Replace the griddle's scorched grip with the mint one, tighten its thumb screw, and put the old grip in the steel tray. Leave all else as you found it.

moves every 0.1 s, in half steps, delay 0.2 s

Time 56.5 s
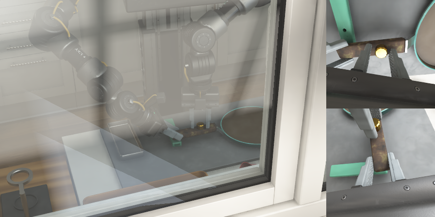C532 R505737596574564521528500404029e414654617 L522734601500600499600500492036e567632629

hold
hold
hold
L500500500500500500496
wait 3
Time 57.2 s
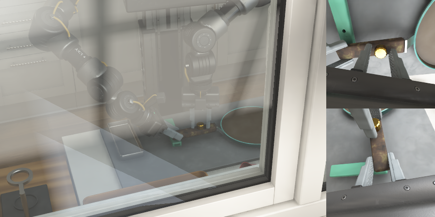C532 R505737596574564521528500404029e414654617 L522734601500600500600500492036e567633629

L502500502500500500496
hold
L500500500500500500496
hold
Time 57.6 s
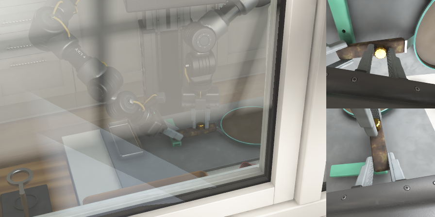C532 R505737596574564521528500404029e414654617 L522734601500600500600500492028e567633629

L500500500500500500496
hold
L500500500498500500496
hold
hold
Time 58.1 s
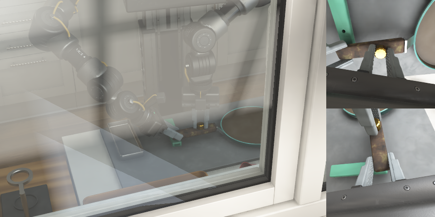C532 R505737596574564521528500404029e414654617 L522734601500600500600500492023e567633629

L500500500500500500500
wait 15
L500498500500488500500
L500498500500458500500
L500498500500430500500
